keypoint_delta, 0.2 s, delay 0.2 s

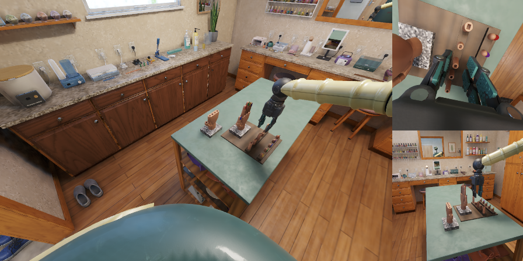R 389 557 586, 0 100 0, 69 0 -72, 34. Base. Camera 685, 0 72 70, 100 0 0

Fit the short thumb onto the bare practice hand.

R508558504499501500499501500 B500500500
